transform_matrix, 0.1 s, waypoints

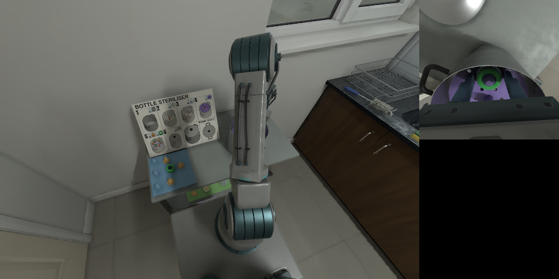R 478 -284 140, 0 1 -100, -81 -58 -1, 54. Base. Head -18 52. Camera -5 127 781, 58 -19 -79, -31 -95 0
matrix: 0.583 -0.812 0.003 0.478 -0.812 -0.583 0.005 -0.284 -0.003 -0.005 -1.000 0.140; gripper: 0.054
base: 0.000 0.000 0.000
head: -0.316 0.915

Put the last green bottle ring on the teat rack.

matrix: 0.583 -0.812 0.003 0.480 -0.812 -0.583 0.005 -0.282 -0.003 -0.005 -1.000 0.182
head: -0.329 0.912
